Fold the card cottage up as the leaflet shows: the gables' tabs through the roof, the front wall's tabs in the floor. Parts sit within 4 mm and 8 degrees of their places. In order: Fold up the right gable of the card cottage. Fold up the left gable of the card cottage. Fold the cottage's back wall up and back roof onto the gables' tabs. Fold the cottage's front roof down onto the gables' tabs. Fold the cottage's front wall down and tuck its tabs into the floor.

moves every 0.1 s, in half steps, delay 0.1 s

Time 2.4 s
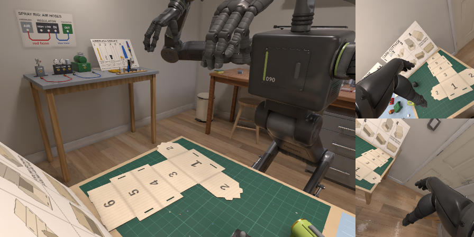C522 R486510452500600500422500438096t515488623i521606624m504606625r487607622l472604602e491516521 L523508357500600500578500563096t515512623i521394624m504394625r487393622l472396602e603492333

hold
Lm500501500
Li498500500m500515500r500508501l500501501
Li496500500m500547485r500538496l502520507
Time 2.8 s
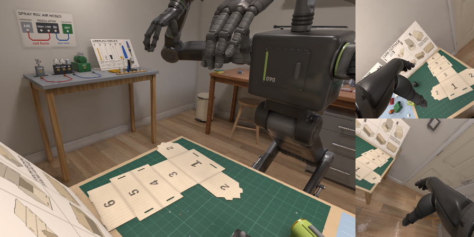C522 R486510452500600500422500438096t515488623i521606624m504606625r487607622l472604602e491516521 L523508357500600500578500563096t515512623i521394624m504394625r487393622l472396602e603492333

Li495500500m501556465r502563471l505552499
Lm502543453r502555450l507563472
Li498500500m502519463r502529451l505543452
Lr501506472
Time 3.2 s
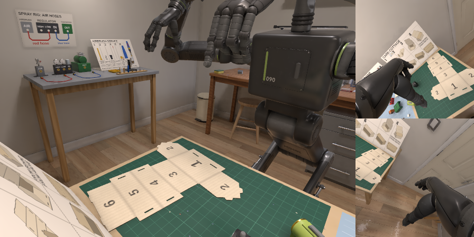C522 R486510452500600500422500438096t515488623i521606624m504606625r487607622l472604602e491516521 L523508357500600500578500563072t515512623i516396624m505454586r489459585l478456591e603492333

Ll500500481
Lr501499497
Rm500499500 Lm500500499r500500498l501500498
Ri498500500m500485500r500492501l500499501
Ri496500500m500453485r500462496l502480507 Lr500500499
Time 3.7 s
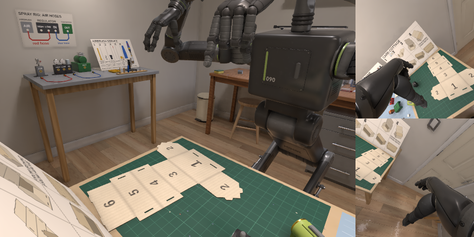C522 R486510452500600500422500438096t515488623i521606624m504606625r487607622l472604602e491516521 L523508357500600500578500563072t515512623i516395624m506457575r490460567l478461561e603492333

Ri495500500m501444465r502437471l505448499
Rm502457453r502445450l507437472
Ri498500500m502481463r502471451l505457452
Rr501494471
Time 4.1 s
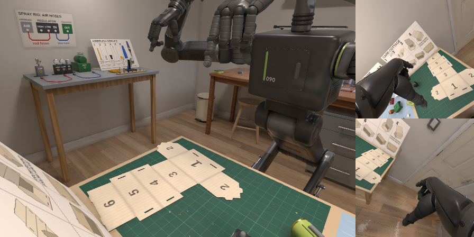C522 R486510452500600500422500438074t515488623i516605624m505549593r489545596l476554602e491516521 L523508357500600500578500563072t515512623i516395624m506456574r490460566l479461560e603492333

Rl500500481
Rr501501497
Rm500500499l501500498
R505498496498500499500r500501499
R508500491495502497500
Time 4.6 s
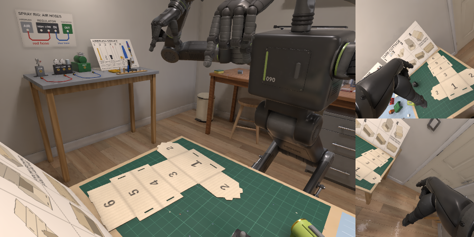C522 R486510452500600500422500438072t515488623i516605624m506543575r490540567l478539561e491516521 L523508357500600500578500563072t515512623i516395624m506456574r490460566l479461560e603492333

R509502484491502492500
R511502476485502489500
R515502470481504485500e501508503
R520504465478506483500e502510504
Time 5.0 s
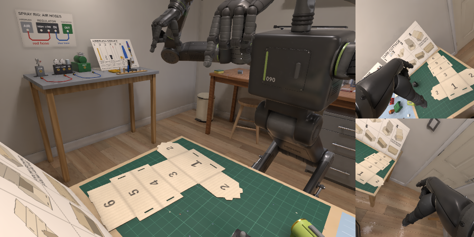C522 R487511449504600495421500438072t515488623i516605624m506544574r490541566l479539560e491518521 L523508357500600500578500563072t515512623i516395624m506456574r490460566l479461560e603492333

R523502460474506478500e502514504
R528500456470508471500e503514502
R530500452467510465500e503518502
R533496450466512459500e503522502
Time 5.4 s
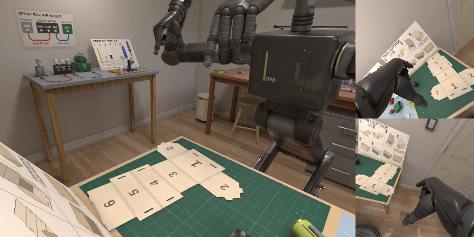C522 R492512440520595476419503442072t515488623i516605624m506544574r490541566l479539560e492520521 L523508357500600500578500563072t515512623i516395624m506456574r490460566l479461560e603492333

R537492448464512454500e504524505
R540484447461514448500e506524506
R541480450461514440500e508526507
R540472451461516431500e508528507
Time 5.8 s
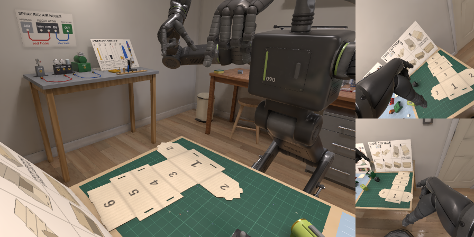C522 R500510428545575451416515447072t515488623i516605624m506544574r490541566l479539560e493524522 L523508357500600500578500563072t515512623i516395624m506456574r490460566l479461560e603492333

R537466456463516423500e509528508
R532458461463516416500e510530510
R523454467464516410500e512532511
R514448476466516402500e513532510
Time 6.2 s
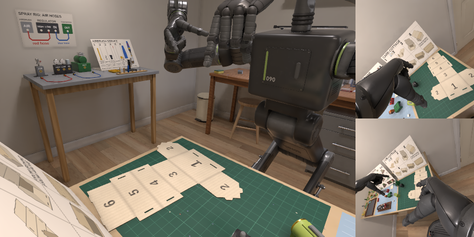C522 R507503419564535432424540449072t515488623i516605624m506544574r490541566l479539560e494530523 L523508357500600500578500563072t515512623i516395624m506456574r490460566l479461560e603492333

R504446481468514396500e515532511
R490446490471512391500e516532512
R474448497472508385500e518532513
R460452505470506379500e519532515
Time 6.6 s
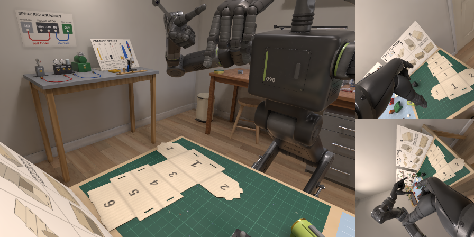C522 R509490414559472424459571442072t515488623i516605624m506544574r490541566l479539560e497536526 L523508357500600500578500563072t515512623i516395624m506456574r490460566l479461560e603492333

R447462511470502376500
R440468516468496371500
R441468514465484364500
R447472508463474361500
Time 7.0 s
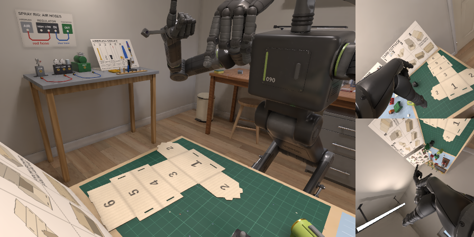C522 R495479416501423436528562426072t515488623i516605624m506544574r490541566l479539560e501542529 L523508357500600500578500563072t515512623i516395624m506456574r490460566l479461560e603492333

R448486498463468361500
R446506485465468364500
R444530472471470370500e492516465
R444556456480476375500e490518457
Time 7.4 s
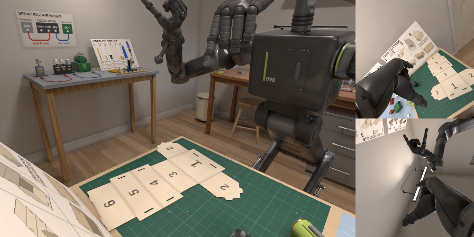C522 R482476417445435448570498428072t515488623i516605624m506544574r490541566l479539560e501546526 L523508357500600500578500563072t515512623i516395624m506456574r490460566l479461560e603492333

R453582438489482383500
R469600426499484389500
R488616424510486395500
R511628425517488399500
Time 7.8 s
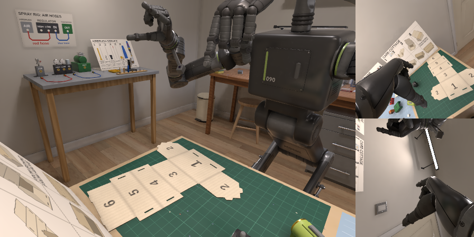C522 R469495405420499441542429444072t515488623i516605624m506544574r490541566l479539560e498549516 L523508357500600500578500563072t515512623i516395624m506456574r490460566l479461560e603492333

R533634431524490406500
R551636439531492410500e486496448
R559630458536498417500e486490453
R550610478536508429500e489492455
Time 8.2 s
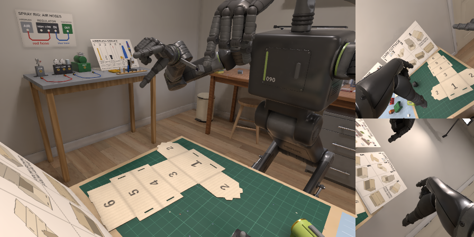C522 R475525390445558440494426433072t515488623i516605624m506544574r490541566l479539560e496549506 L523508356500600500578500563072t515512623i516395624m506456574r490460566l479461560e603492333

R531586499531518442500e492494461
R516564512529526454500e493494464
R511554518526528462500e494494466
R510542519525526468500e495494469
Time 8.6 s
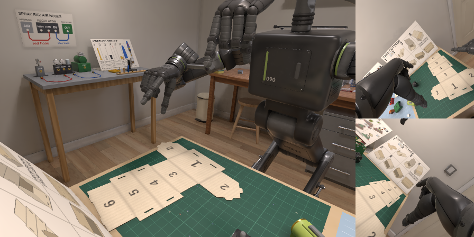C522 R483545389470586459462450422072t515488623i516605624m506544574r490541566l479539560e494548498 L523508356500600500578500563072t515512623i516395624m506456574r490460566l479461560e603492333

R510540522524526470500e495494472
R513532521522524474500
R513526521521522480500
R513520521519520483500
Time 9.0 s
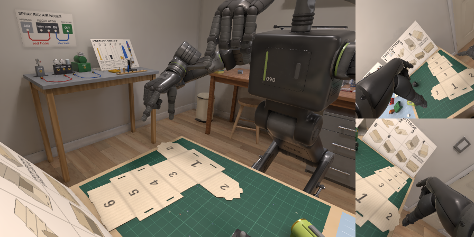C522 R486555394488597481437477426072t515488623i516605624m506544574r490541566l479539560e493547492 L523508356500600500578500563072t515512623i516395624m506456574r490460566l479461560e603492333

R513516521517518487500
R512514519516516488500
R510510515512514491500e498492487
R507506511510510494500
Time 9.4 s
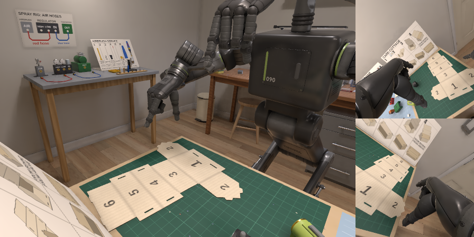C522 R488560399496600494426493433072t515488623i516605624m506544574r490541566l479539560e493547488 L523508356500600500578500563072t515512623i516395624m506456574r490460566l479461560e603492333

R506504510507506495500
R505502507505504496500
hold
hold
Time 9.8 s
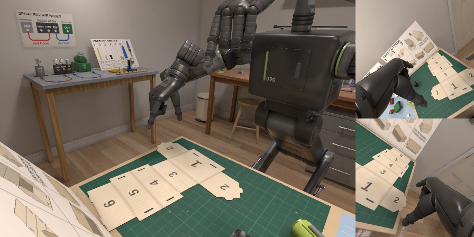C522 R490561401500600500422500437072t515488623i516605624m506544574r490541566l479539560e493546487 L523508356500600500578500563072t515512623i516395624m506456574r490460566l479461560e603492333

hold
hold
hold
R504496500
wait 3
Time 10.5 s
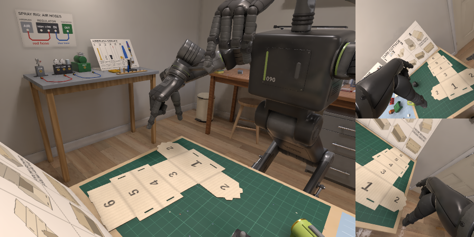C522 R490561401501600500422500438072t515488623i516605624m506544574r490541566l479539560e493546487 L523508356500600500578500563072t515512623i516395624m506456574r490460566l479461560e603492333

R502504501t500503501i500497501 L484534495506500506500t500497501i500503501
R502512501t500508501i499492501 L467572490515500511500t500491501i499508501
R500516500t500511501i499489501 L458594485518500513500t500489501i499511501
R500516500t500511501i500488500 L458590485517500514500t500489501i500512500
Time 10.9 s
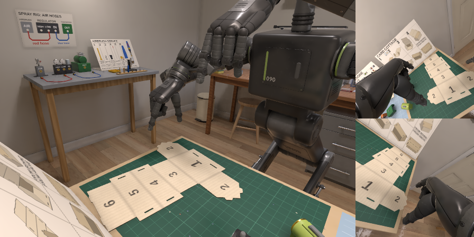C522 R490562401501600500422500437067t515491624i515602625m506544574r490541566l479539560e493547487 L519515356497600505578500563067t515509624i515398625m506456574r490460566l479461560e603497331

R502514501t500510498i500487492 L460590486517500514500t500491498i500513492
R502514504t500511492i500488488 L460590486517500514500t500490492i500506496e509564492
R503514502t500510488i500495492 L457592487516500516500t500494494i500505492
R502516501t500503494i500499495 L457590487514500515500t500496494i500501496
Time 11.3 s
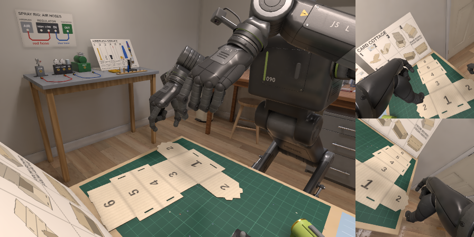C522 R490566401501600500422500437040t515508621i515582616m506544574r490541566l479539560e494548488 L509537352486597518578499562043t515493621i515414620m506456574r490460566l479461560e605511329

R500516500t500502494 L461590487515500513500t500498499i500502500
R502516501t501500498i500499498 L465588489514500512500t499499498i500500499
R502514501t499501497 L471586490512500511500t497499498
R502514501 L476586493509500508500t500500498e501548510
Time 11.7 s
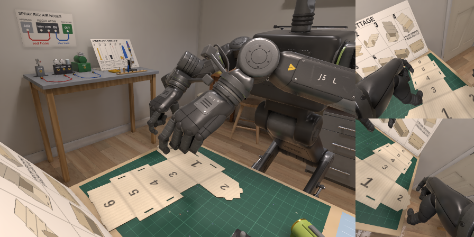C522 R490570401501600500422500437037t516511613i515582613m506544574r490541566l479539560e495550489 L500555350478593528578500562039t515490617i515416618m506456574r490460566l479461560e605524330

R502516501 L482584494508500507500e501542510
R502514501 L486576496506500506500e501540510
R502508501 L494548499e500528507
L498518499501498503500
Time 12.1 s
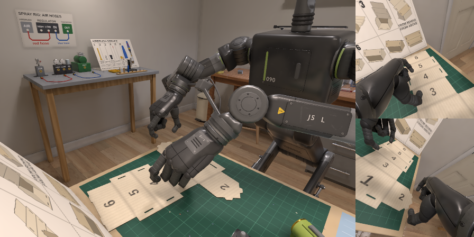C522 R490573401500600500422500438037t515511612i515582613m506544574r490541566l479539560e496552490 L496572349475591533579499562039t515490616i515416616m506456574r490460566l479461560e606534332

R502498501
hold
L502496501
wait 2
L503494502
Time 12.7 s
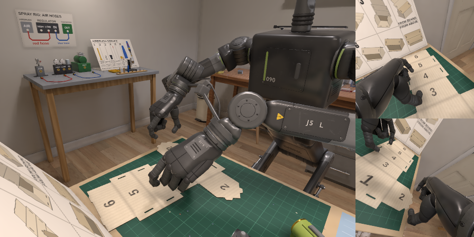C522 R490573401500600500422500438037t515511612i515582613m506544574r490541566l479539560e496552490 L496573349474591533578500562039t515490616i515416616m506456574r490460566l479461560e606535332

hold
L502494501
hold
hold
L502498501
